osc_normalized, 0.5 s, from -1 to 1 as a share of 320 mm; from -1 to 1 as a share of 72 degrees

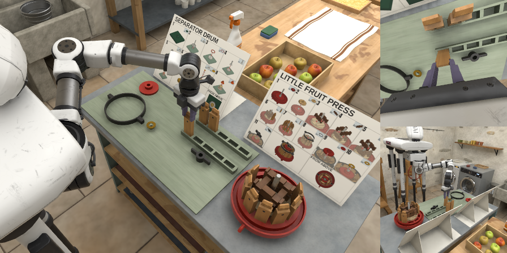R 696 29 133, 0 0 -100, -1 -100 0, 29. Base. Camera 157 -489 931, 48 45 -75, 70 -71 2

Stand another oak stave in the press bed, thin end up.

[0.025, -0.128, 0.191, 0.000, 0.000, -0.220, 1.00, 0.000, 0.000, 0.000]
